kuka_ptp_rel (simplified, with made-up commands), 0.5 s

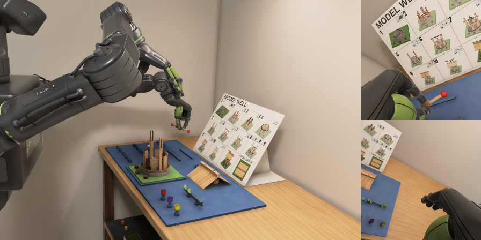R joints 117 15 -73 99 -97 106 -99, 426 9 393, 0 0 -100, 100 0 0, 96, tips 15 -12 123, 21 106 124, 4 106 125, -13 107 122, -28 104 102. L joints 76 62 -67 74 57 -70 41, 590 506 151, 0 0 -100, -87 -49 0, 0, tips 15 -37 124, 16 -58 126, 6 -44 69, -10 -41 61, -22 -40 55. Torso joints 403. Base. Camera 330 -1023 601, 16 95 -26, 99 -15 4

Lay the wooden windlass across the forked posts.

R: PTP_REL {A1 -0.05, A2 0.01, A3 -0.04, A4 0.09, A5 -0.03, A6 -0.03, A7 0.07}
L: PTP_REL {A1 4.15, A2 3.60, A3 1.64, A4 11.28, A5 1.78, A6 -8.46, A7 2.43}
L: SET_thumb({thumb_x 1.8, thumb_y 0.6, thumb_z 0.6})
